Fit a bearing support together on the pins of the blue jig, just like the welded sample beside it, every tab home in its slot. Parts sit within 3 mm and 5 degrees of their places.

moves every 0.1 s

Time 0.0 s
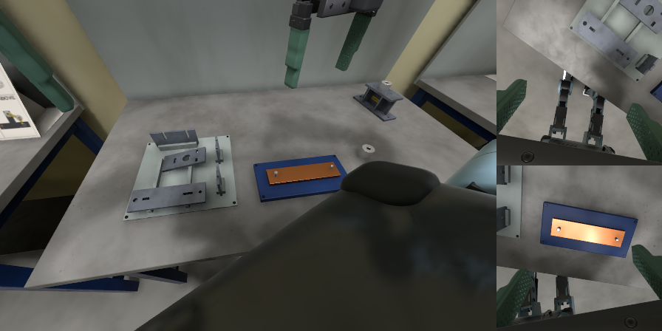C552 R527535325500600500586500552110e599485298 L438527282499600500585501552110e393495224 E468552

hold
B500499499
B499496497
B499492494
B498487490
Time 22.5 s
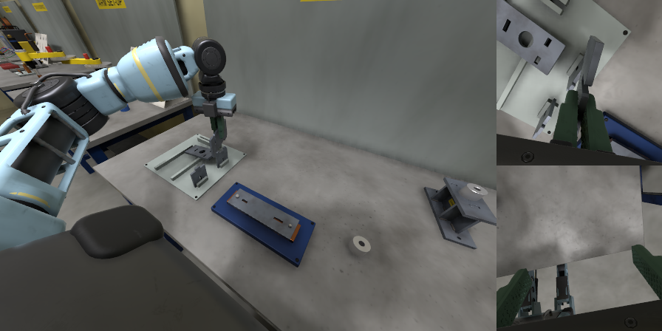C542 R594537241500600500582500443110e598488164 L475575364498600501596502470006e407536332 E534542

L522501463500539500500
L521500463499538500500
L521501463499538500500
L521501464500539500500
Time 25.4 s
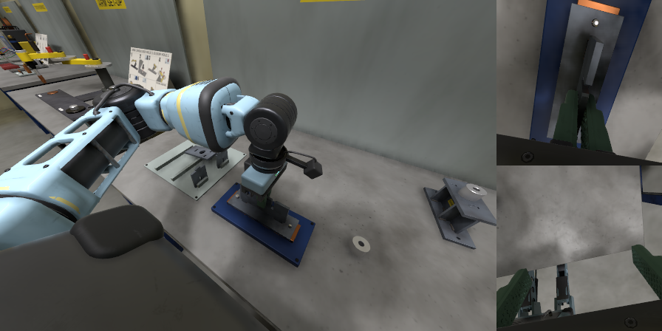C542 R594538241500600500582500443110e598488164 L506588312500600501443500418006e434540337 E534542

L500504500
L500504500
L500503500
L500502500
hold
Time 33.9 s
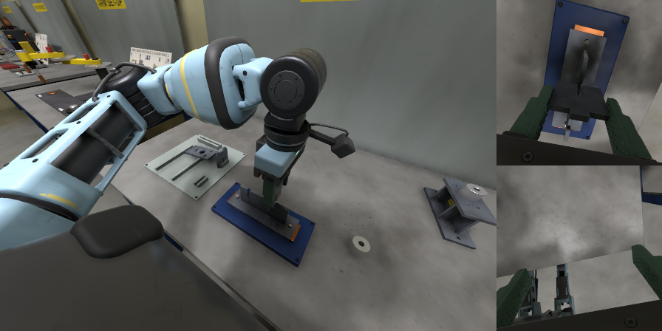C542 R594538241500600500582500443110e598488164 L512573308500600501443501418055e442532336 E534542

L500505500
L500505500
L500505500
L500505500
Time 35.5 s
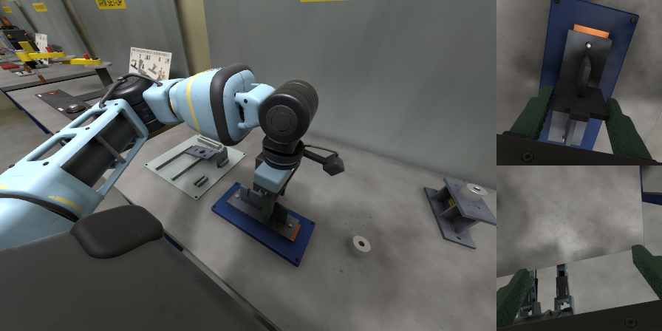C542 R594538241500600500582500443110e598488164 L512583309500600501443501418055e441536337 E534542

L500505500
L500505500
L500505500
L500505500
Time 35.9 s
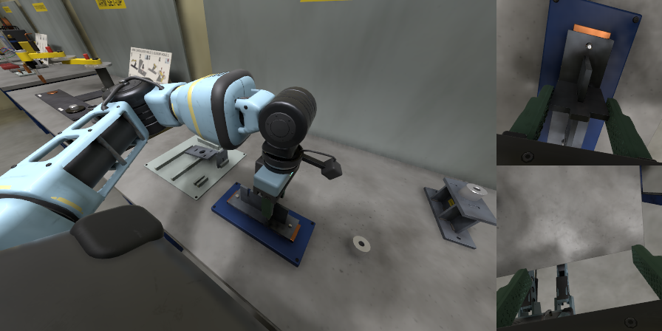C542 R594538241500600500582500443110e598488164 L512585309500600501443501418055e441537337 E534542

L500505500
L500505500
L500505500
L500505500
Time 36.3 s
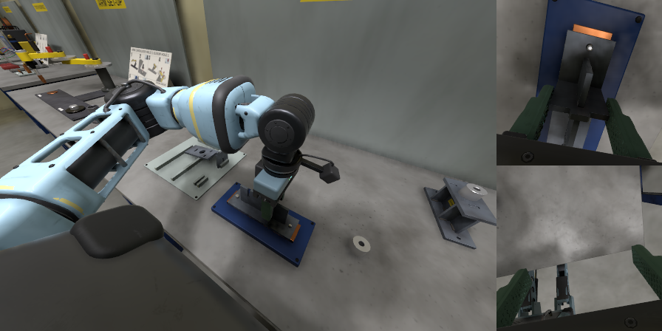C542 R594538241500600500582500443110e598488164 L512587308500600501443501418055e441539337 E534542

L500505500
L500504500
L500504500
L500500500
hold
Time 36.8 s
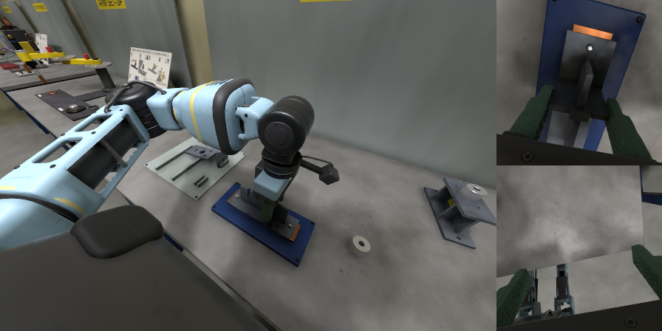C542 R594538241500600500582500443110e598488164 L512588308500600501443501418055e441539337 E534542

hold
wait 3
L500500500500500500519
hold
hold
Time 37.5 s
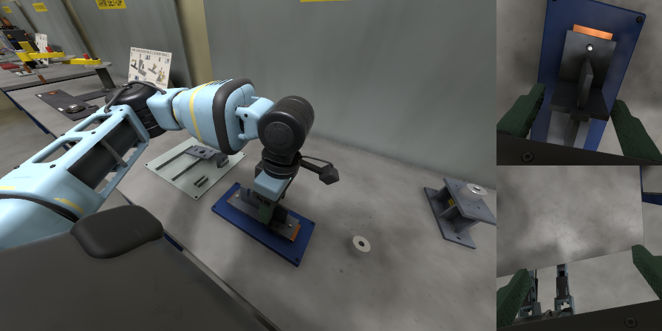C542 R594538241500600500582500443110e598488164 L512588308500600501443501418074e441539337 E534542

hold
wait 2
L500492500
L499482500
L498472502
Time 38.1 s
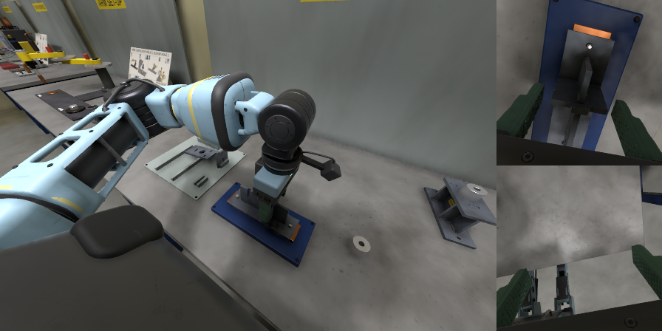C542 R594538241500600500582500443110e598488164 L512584308500600501443501418074e441538337 E534542

L496468507
L488475520
L479486532
L473498540e463504499
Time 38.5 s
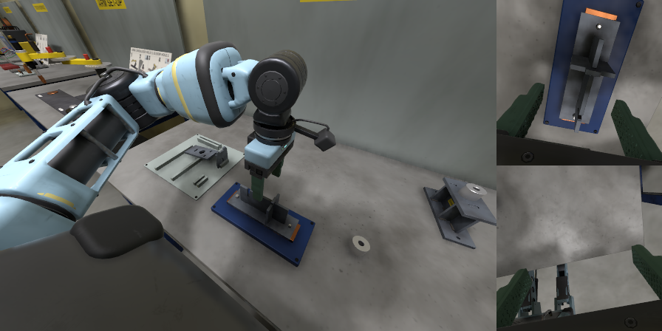C542 R594538241500600500582500443110e598488164 L507574317500600501443501418074e434534337 E534542

L472506544e463506498
L472509544e465507496
L472509544
L471509545
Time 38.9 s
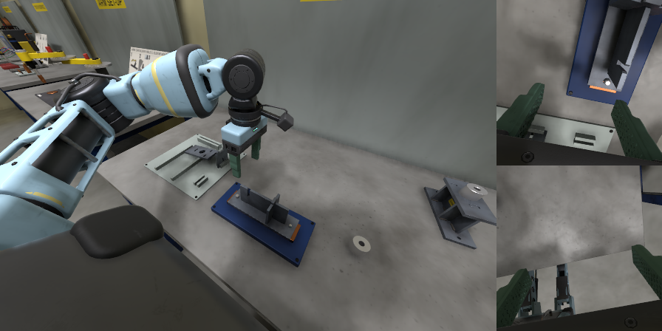C542 R594538241500600500582500443110e598488164 L495577335500600500443500418074e419537335 E534542

L471509545
L471509544
L472508543e481502494
L474508541
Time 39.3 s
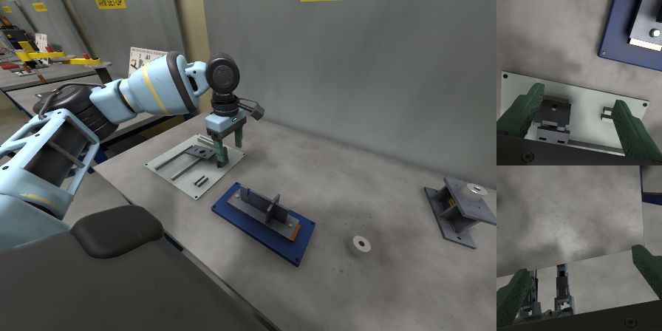C542 R594538241500600500582500443110e598488164 L482581354499600500443499418074e410540333 E534542

L477507537
L482506528
L489503518
L495502508
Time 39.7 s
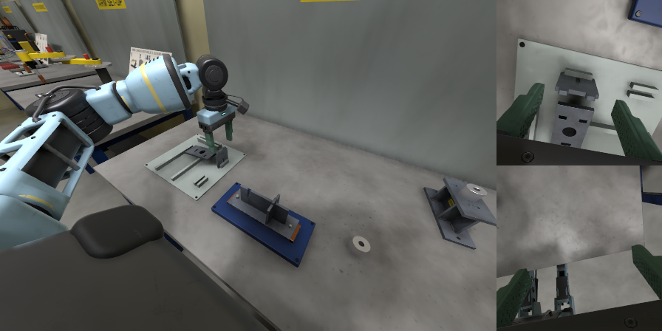C542 R594538241500600500582500443110e598488164 L474584367499600500443499418074e407541332 E534542

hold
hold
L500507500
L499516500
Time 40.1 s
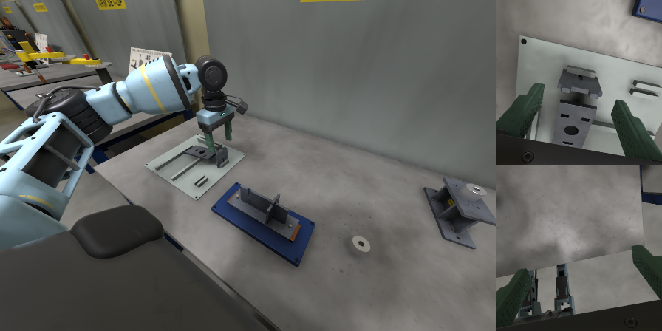C542 R594538241500600500582500443110e598488164 L474585368499600500443500418074e407542332 E534542

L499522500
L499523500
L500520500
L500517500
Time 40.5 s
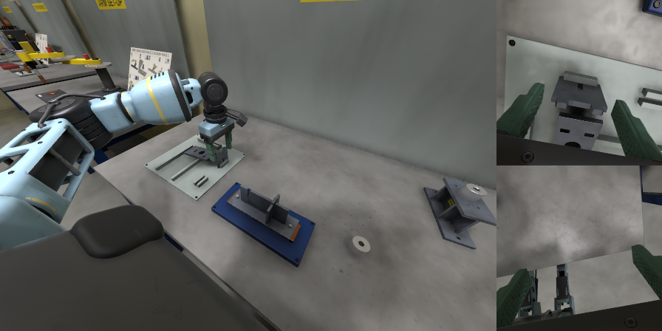C542 R594538241500600500582500443110e598488164 L473594367499600500443499418074e406545332 E534542

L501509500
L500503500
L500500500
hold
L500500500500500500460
